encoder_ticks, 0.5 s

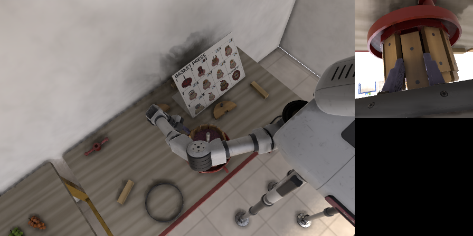R joints -71 93 117 81 56 102 -34, 579 241 858, -62 -35 -70, 49 -87 0, 35. Torso joints 684. Base. Camera 146 541 2147, 38 -23 -90, -63 -77 -8
1244,3106,3376,2971,2687,3204,1658,35,684,0,0,2048

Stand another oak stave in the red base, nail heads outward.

1250,3093,3383,2959,2696,3197,1664,29,684,0,0,2048
